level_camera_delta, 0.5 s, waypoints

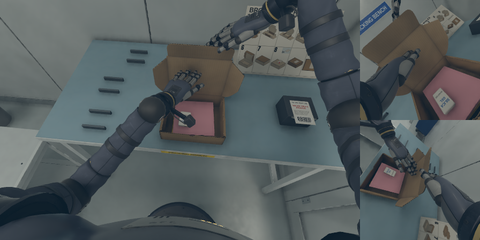R 192 376 477, 14 99 4, -93 12 35, 28, tips 55 104 74, 23 141 100, 4 154 102, -18 145 98, -40 122 85. L 24 525 418, 20 91 36, -44 41 -79, 28, tips 56 -104 74, 27 -144 96, 5 -150 107, -16 -143 99, -40 -123 85. Base. Head 7 58. Camera 1475, 0 85 53, 100 0 0

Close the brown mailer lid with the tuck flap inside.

R498544471541499497501t500500500i505500497m500500500r500499501l500499500 L500501502499500500501t500500500i500501501m498495492r497497497l500499499 B500500500
